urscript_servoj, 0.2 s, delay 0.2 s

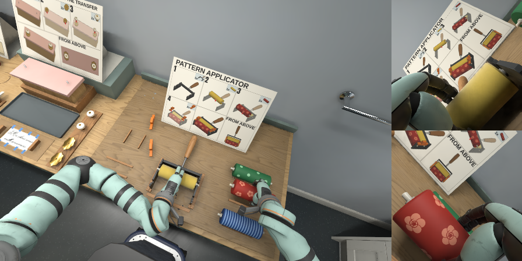R joints 46 70 -36 121 76 -89 80, 503 -260 113, 0 0 -100, 100 5 0, 50, tips 14 8 105, 18 71 105, 3 71 105. L joints 61 27 -80 118 39 -135 142, 458 18 52, 49 9 -87, -87 -3 -50, 44, tips 13 -10 104, 18 -66 105, 3 -67 105. Torso joints 229. Base. Camera 275 -51 793, 48 11 -87, 39 -91 11
servoj([0.8069, 1.2199, -0.6277, 2.1128, 1.3213, -1.5536, 1.4001]) # right
rq_move(97) # right
set_thumb([0.014, 0.008, 0.105]) # right
set_index([0.018, 0.071, 0.105]) # right
set_middle([0.003, 0.071, 0.105]) # right
servoj([1.0697, 0.4653, -1.3889, 2.0563, 0.6731, -2.3533, 2.4710]) # left
rq_move(116) # left
set_thumb([0.013, -0.010, 0.104]) # left
set_index([0.018, -0.066, 0.105]) # left
set_middle([0.003, -0.067, 0.105]) # left
set_torso([0.229])
set_base([0.000, 0.000, 0.0000])

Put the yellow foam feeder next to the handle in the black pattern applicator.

servoj([0.8085, 1.2197, -0.6277, 2.1121, 1.3231, -1.5548, 1.4000]) # right
rq_move(143) # right
set_thumb([0.015, 0.036, 0.099]) # right
set_index([0.017, 0.052, 0.103]) # right
set_middle([0.004, 0.062, 0.103]) # right
servoj([1.0670, 0.4841, -1.4062, 2.0597, 0.6363, -2.3062, 2.4928]) # left
rq_move(162) # left
set_thumb([0.014, -0.024, 0.102]) # left
set_index([0.017, -0.056, 0.104]) # left
set_middle([0.004, -0.061, 0.104]) # left
set_base([0.000, 0.000, -0.0001])
